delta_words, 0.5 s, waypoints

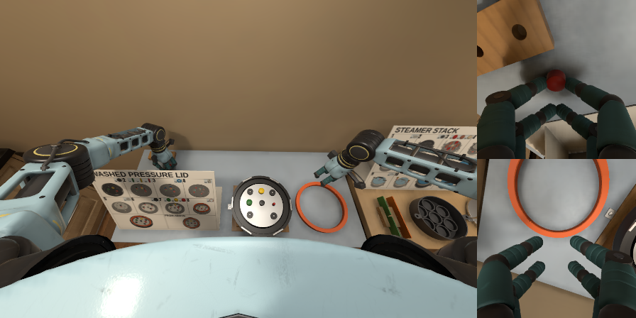R 339 574 243, 0 100 0, -91 0 -41, 32, tips 18 -24 131, 19 24 131, -19 23 131, -19 -23 131. L -354 705 347, -9 97 -22, 93 0 -36, 18, tips 18 16 130, 19 -18 131, -19 -7 127, -19 6 127. Base. Head 0 60. Camera 730, 0 87 49, 100 0 0

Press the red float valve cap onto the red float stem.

R right 0 close 1t500500500i500501500m500499500r500501500 L right 23 up 41 near 3 cw 1 close 15t500490496i500517494m500504498r500496498 B500500500
